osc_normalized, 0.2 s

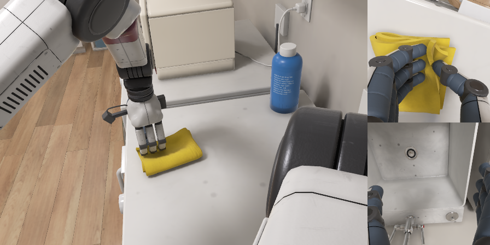R 507 22 547, 0 0 -100, 0 100 0, 126, tips 0 -75 145, 23 74 147, 0 74 147, -23 74 147. L 371 637 336, 0 1 -100, -21 98 1, 8, tips 0 14 145, 23 -11 147, 0 -12 147, -23 -11 147. Camera 430 -74 901, 3 81 -58, 99 -11 -9

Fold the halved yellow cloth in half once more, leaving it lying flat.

[0.000, 0.000, 0.000, 0.000, 0.000, 0.000, -1.00, 0.000, 0.000, 0.000, 0.000, 0.000, 0.000, 0.000, 0.000, 0.000, 0.000, 0.000, 0.000, 0.001, 0.001, 0.057, 0.000, 0.000, 0.000, 1.00, 0.000, -0.040, -0.018, 0.000, 0.017, -0.009, 0.000, 0.018, -0.008, 0.000, 0.024, -0.009]
